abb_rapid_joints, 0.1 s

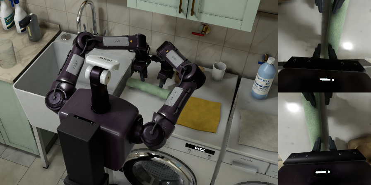R joints 118 15 -125 75 -63 37 65, 582 -80 61, 0 14 -99, 100 -5 0, 24. L joints 118 7 -126 69 -60 41 63, 586 31 63, -1 -13 -99, -100 5 0, 24. Torso joints 616. Base. Camera -737 -508 1361, 65 28 -70, 41 -91 1
T_ROB_R: MoveAbsJ [118.4,14.7,-124.6,74.9,-62.9,36.8,65.2], vmax, fine, tool0;
T_ROB_R: g_MoveTo 23.7;
T_ROB_L: MoveAbsJ [118.2,6.7,-126.2,69.4,-60.4,41.0,63.4], vmax, fine, tool0;
T_ROB_L: g_MoveTo 23.9;
Set_torso [616.1];
Set_base [0.0,0.0,0.0];

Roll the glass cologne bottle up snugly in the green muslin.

T_ROB_R: MoveAbsJ [118.8,14.6,-124.5,74.6,-63.2,37.3,65.0], vmax, fine, tool0;
T_ROB_L: MoveAbsJ [118.6,6.4,-126.3,68.9,-60.7,41.6,63.1], vmax, fine, tool0;
Set_base [-0.1,0.2,0.0];
